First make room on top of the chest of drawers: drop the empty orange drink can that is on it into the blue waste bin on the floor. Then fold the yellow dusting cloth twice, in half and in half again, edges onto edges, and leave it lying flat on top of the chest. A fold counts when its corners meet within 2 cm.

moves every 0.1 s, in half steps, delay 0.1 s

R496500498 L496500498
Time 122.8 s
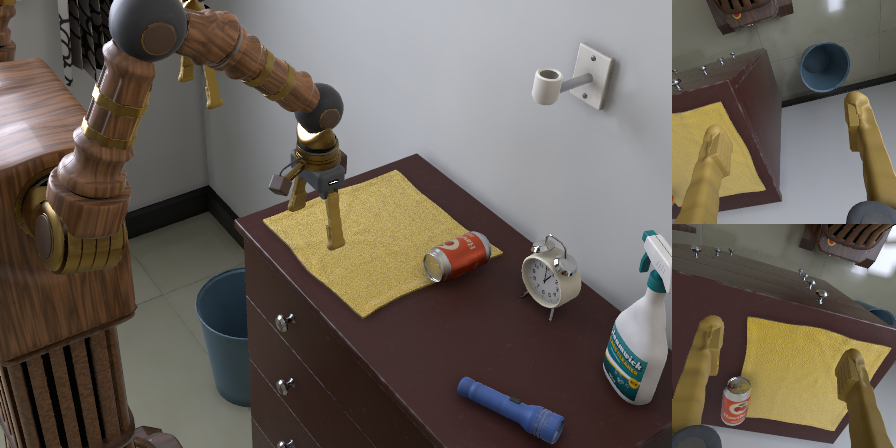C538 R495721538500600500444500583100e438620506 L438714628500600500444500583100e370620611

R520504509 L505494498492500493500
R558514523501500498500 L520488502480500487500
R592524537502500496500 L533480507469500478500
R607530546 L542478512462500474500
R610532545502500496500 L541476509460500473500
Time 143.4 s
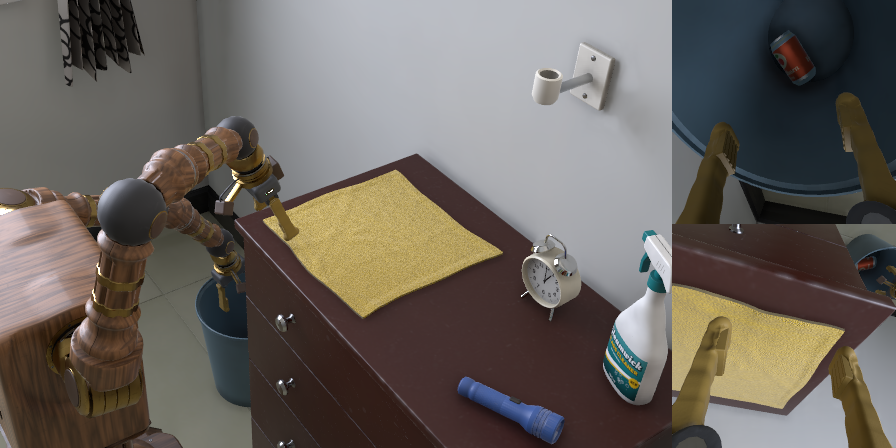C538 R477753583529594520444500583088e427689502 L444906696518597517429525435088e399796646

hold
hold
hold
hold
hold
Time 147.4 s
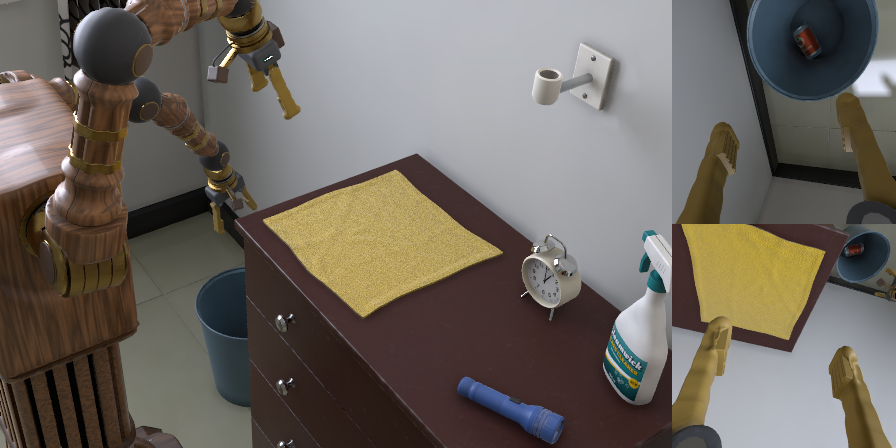C538 R477689583528594519444500583088e427626501 L444840696518597518429525435088e400729647

R493442496e518454521 L491454495e482508488
R493454496e518468521 L489464496e482518488
R493464496e518484521 L489476494e485526490
hold
hold
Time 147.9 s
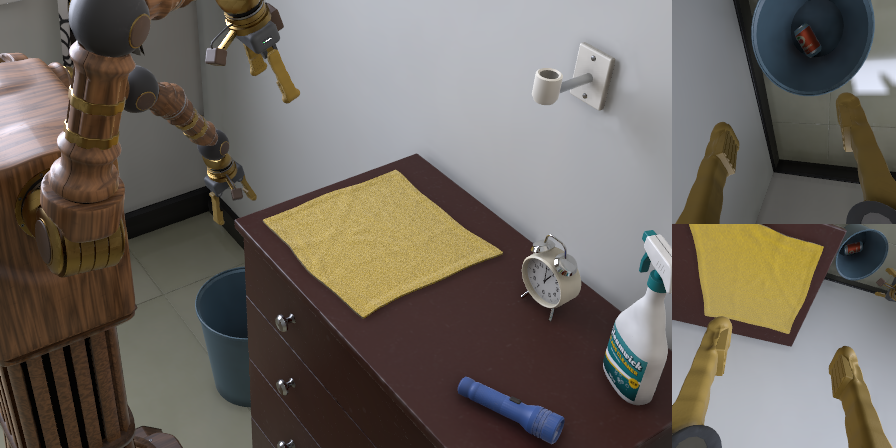C538 R477682583528594519444500583088e427616501 L444834696518597517429525435088e399723646

R496480495
hold
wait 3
R495480497
Le478536502
hold
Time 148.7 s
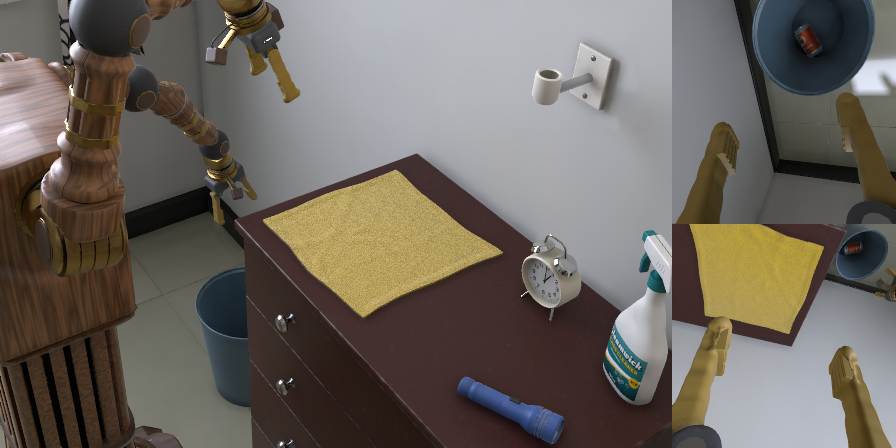C538 R477682583528594519444500583088e427616501 L445834696518597517428525435088e399722647

R495480497 L489490496e470536509
L489492494e472538505
L490492492500500500500e472540505
L490490492e476540503
Le478540499
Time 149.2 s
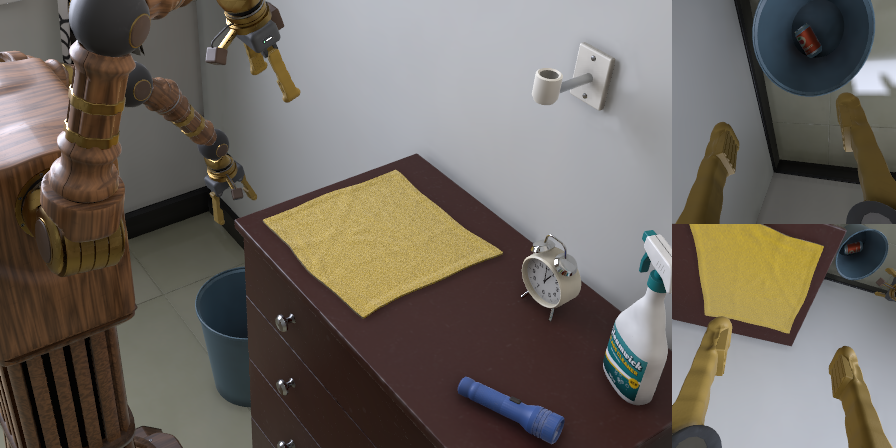C538 R477682583528594519444500583088e427616501 L444834696518597517429525435088e396722650

Le479542497
L493490492e479544497
R496482495502500496460 L494488490501500498460e480540498
R502492488504508497460 L500470479500502500460e494506503
R510508478503518499460 L506444464500502500460e510462508
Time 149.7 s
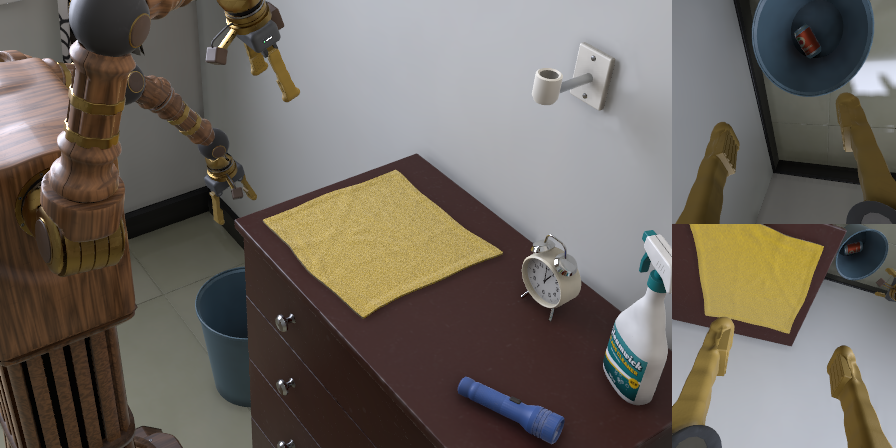C538 R477682583528594519444500583069e427616501 L444833696518597517429525434077e390722655

R517522468504528502463 L513420448499504502460e526428507
R524530461504534505500 L515402435498504504474e532406500
R528538454504538505500 L516390426497504505500e537400491
R532544451503542506500 L518380423497504505500e534396484
R533550449503544506500 L519378421497506505500
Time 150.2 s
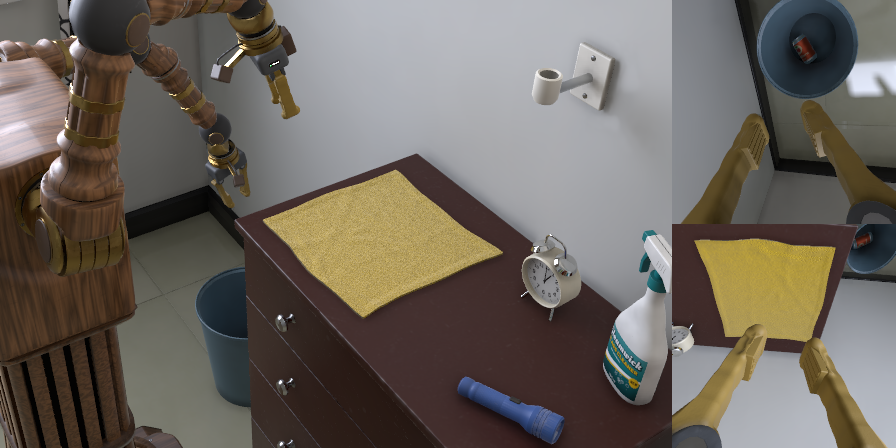C538 R483691576528595514466496594032e427616502 L447814685517597515427522435032e396696656

R532552451502544508500 L519378421497506505500
R532560451501544510500 L519378421496506507500
R534566450502544513500 L519378419496504507500
R534566450503544511500 L521378420494504506500e499430477
R533564452501544510500 L519378419494504506500e494436478
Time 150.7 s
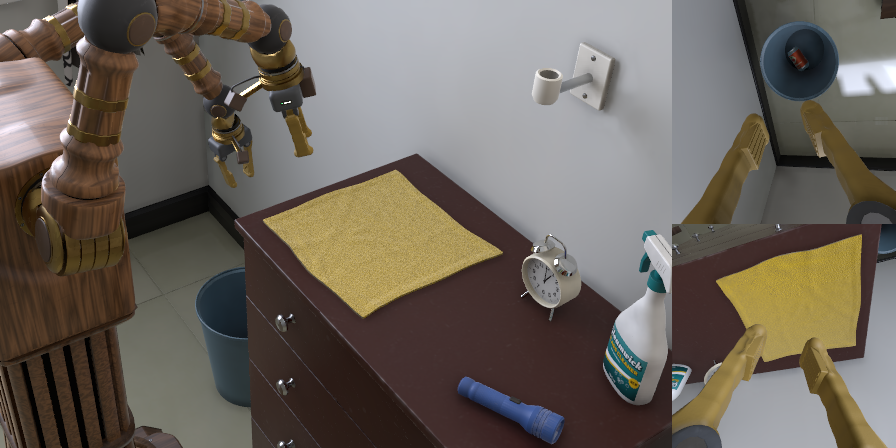C538 R490702567524597508495493600032e429617505 L451791671514598513425519437032e399675650

R532562451501544510500 L519378421494504506500e488440480
R533562452501544510500 L519378421494504506500e489446478
R533562452501544510500 L519380419494504506500e490452476
R533562452501544510500 L522384414494506506500e494460474
R533560452501544510500 L524390408494506506500e500468470
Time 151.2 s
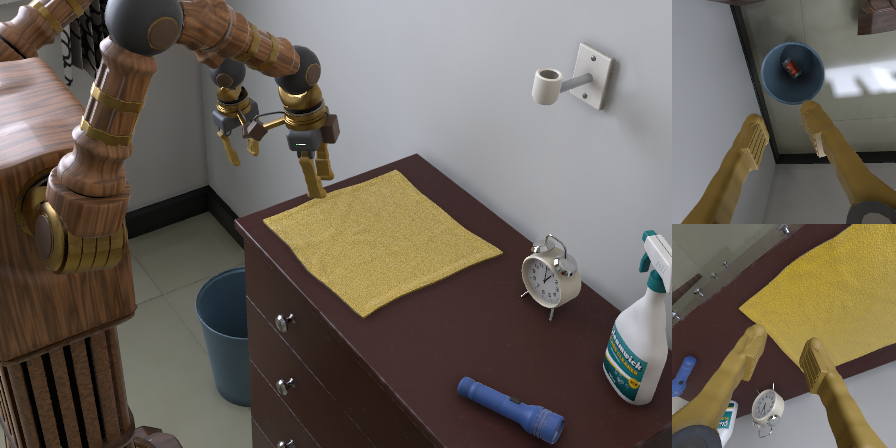C538 R498717556517598501531493595032e438620510 L456764654510599509422513438032e395653641

R533560452501544510500 L527408394494506506500e516482463
R534562450501544510500 L530430380494506506500e530494457
R533562452501544510500 L534454368493506508500e545510452
R533562452501542510500 L536470365493504508500e554522448
R533560452502542508500 L537480363493504508500e558532445
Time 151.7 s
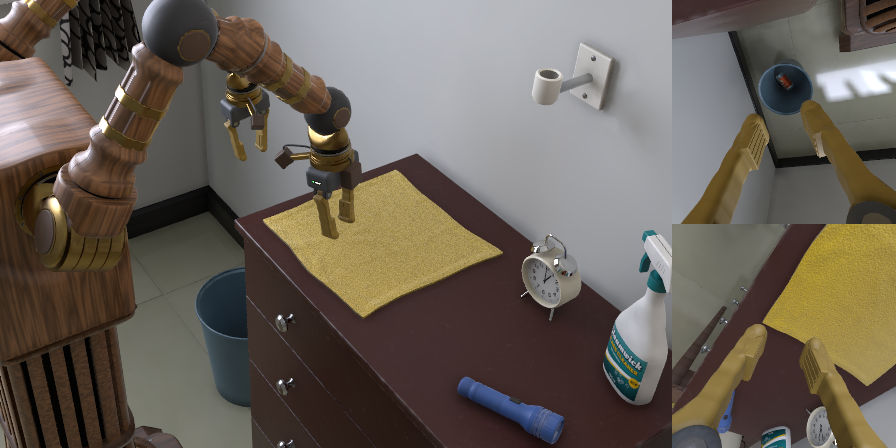C538 R505729547510599498558496582032e446624512 L462750632506600505420508441032e396646632

R532562451502542508500 L535484362494506506500e558536445
R532560451501544510500 L535484362494506506500e557542447
R530558455501542510500 L532484367494506506500e556548453
R523542467501532507500 L525488402e545546472
R511522481 L512492445496502503500e532540492
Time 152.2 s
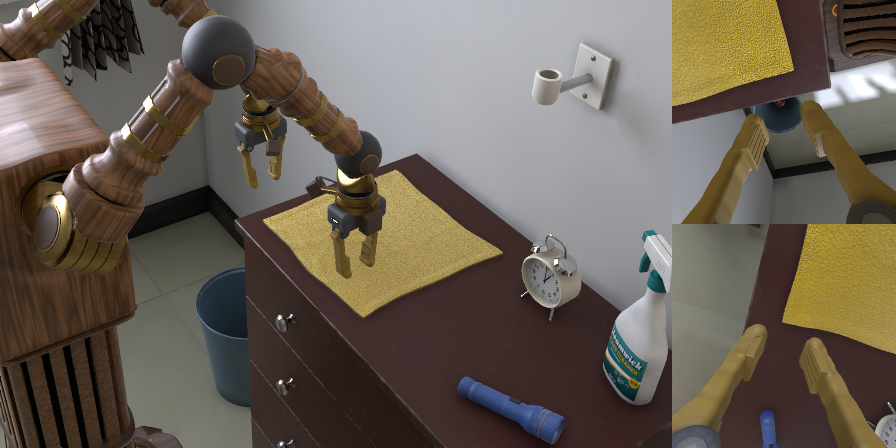C538 R513744537501600498581500558032e460634512 L470747602501600501417501444032e405648616

L501496482
hold
hold
hold
R511532501510496490500 L503526495507496488500
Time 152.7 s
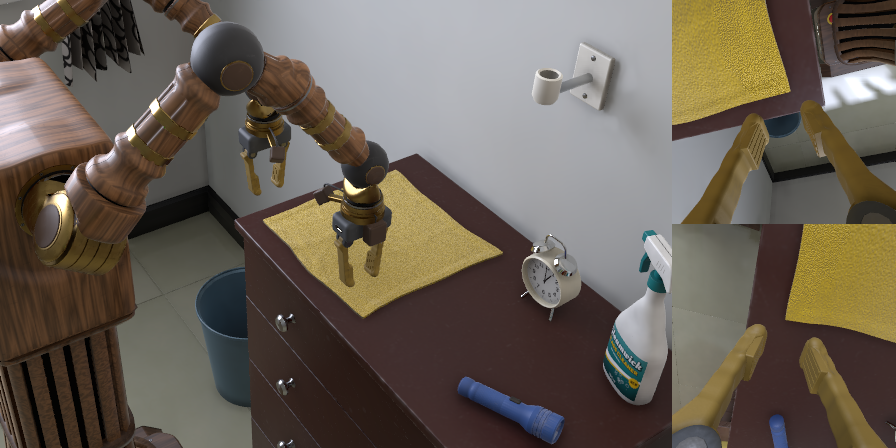C538 R513744536501600498583501556032e461634512 L471746600500600500417500444032e406649615

R522566505517494482500 L508556493513494480500
R526598503520494481500 L509584491516494479500e540550474
R520602502515494485500 L509590491510496485500e546570496
R507584499 L502576496505498491500e540574518
R500558500503498495492 L498554499503500495492e530564524
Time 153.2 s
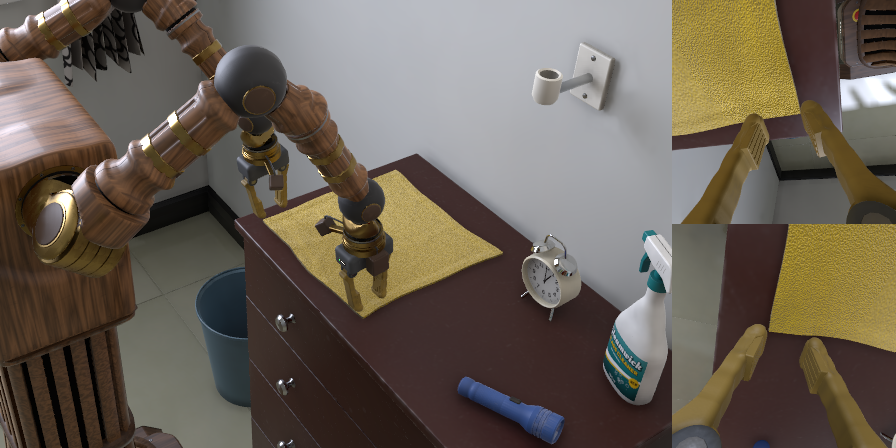C538 R518762537510599508580487558032e470643511 L473762599511599508420513442032e411654610

R500530500 L500528500
R502512501501500498487 L503512499501500498485
R504504505 L505502503
R506502506500500500492 L504500505500500500492
R507500504 L504500505
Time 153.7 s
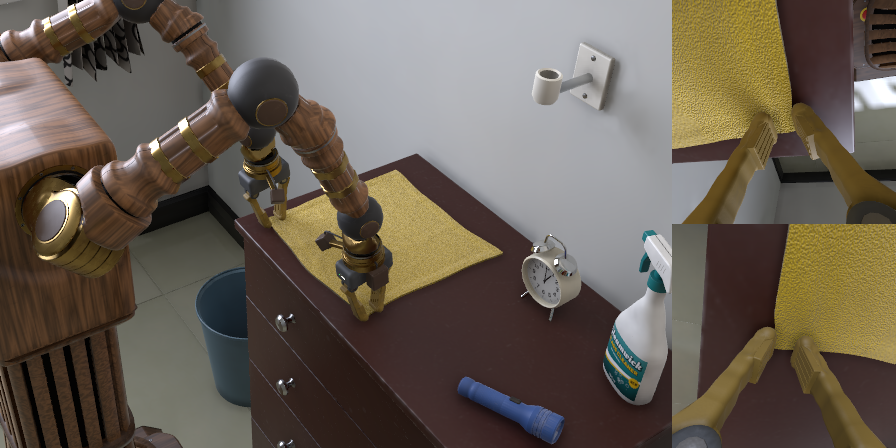C538 R519766538511599508580486558008e472646512 L474766600512599509420515442008e413658611

R505500503 L504500502
L502498501
R500500500
R498498499 L498498499
R498498499500500500495 L498498499500500500495
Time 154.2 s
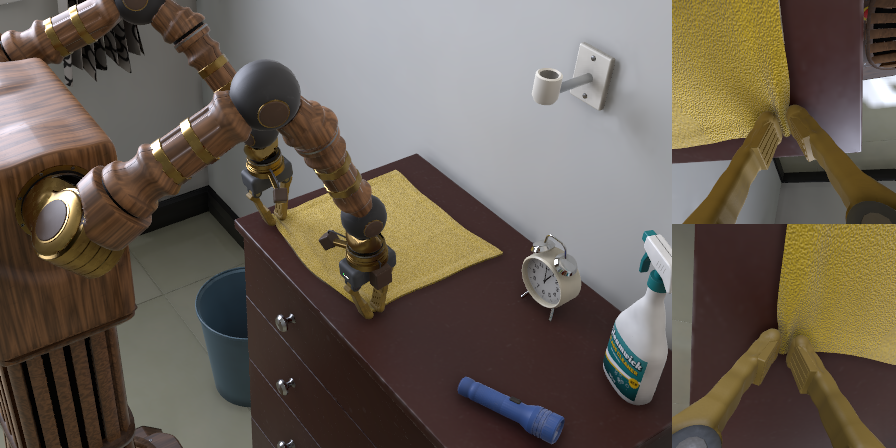C538 R520766539511599508580486558008e473647513 L475766600512599509420514442008e413658612

hold
hold
hold
hold
hold
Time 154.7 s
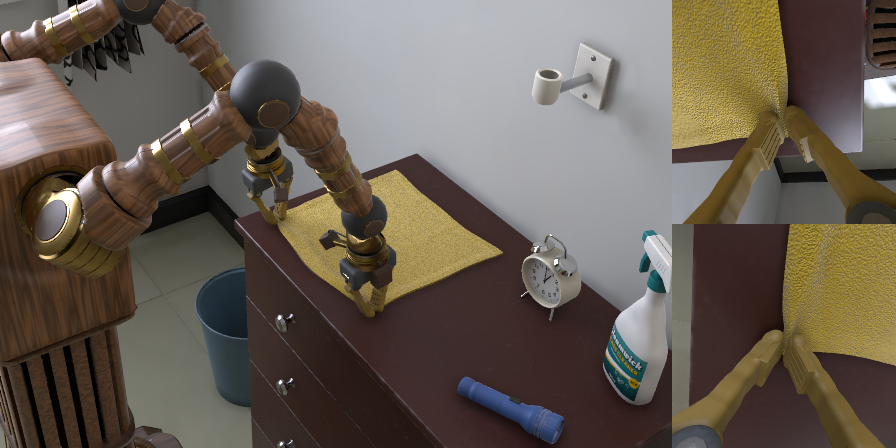C538 R520766539511599508580486558002e473647513 L475766601511599509420514442003e413658612

R494496494 L492496493
R471480477499500502500 L470478476497500501500
R444460457495500504500 L442458456495500504500
R420442442494500506500 L423440441494500506500
R414432436493500508500 L414434436493500508500e470456509
R418428438492500510500 L418428438492500510500e468462517
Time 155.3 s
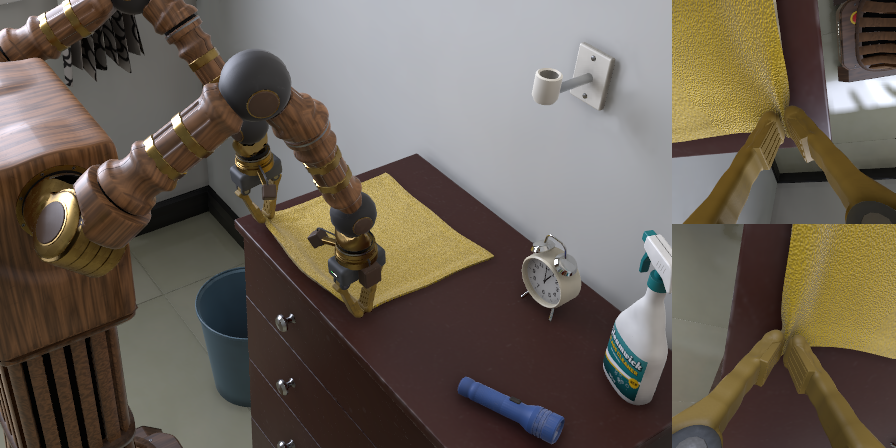C538 R511760532509599507580489559002e465638508 L466759594510599506420512441003e408648609

R426420443491500513500 L425420445491500513500e467468530
R447408459487500516500e454462484 L445408458489500517500e472482546
R472400480485500519500e467476498 L472400480487500520500e482500561
R517410511484500521500 L515410510486500522500e505532569
R552430538485500519500 L552430538484500521500e529560564
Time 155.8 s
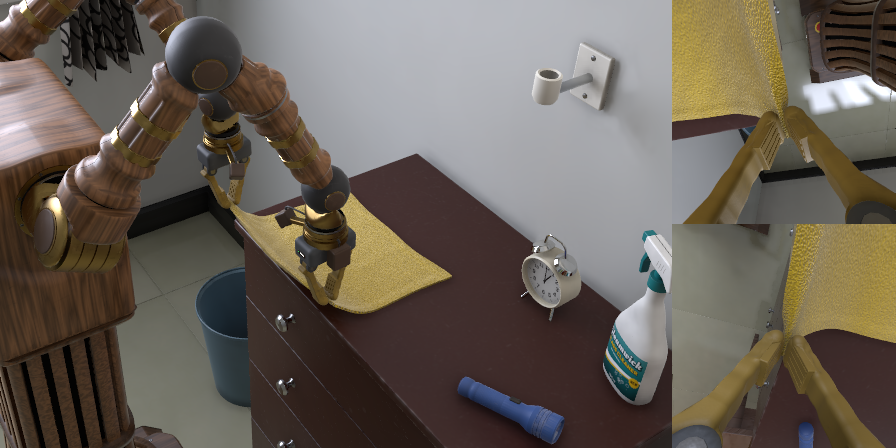C538 R499742524499600500581501559002e453627502 L454742586500600500419500441003e399640615

R580456558488500518500 L578456557485500519500e552586551
R589476565489500517500 L589478567489500517500e566604534
R590496568490500515500 L590498568490500515500
R586510564491500513500 L582512566491500513500
R557512545493500508500 L554514546
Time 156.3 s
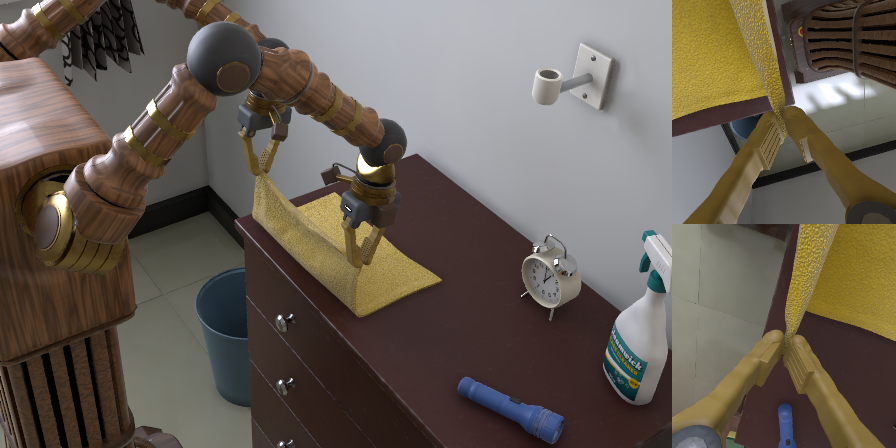C538 R516735536486599490580517558002e465638514 L472734598486599490420483442003e409656621

R529508523 L526508523
hold
hold
hold
hold
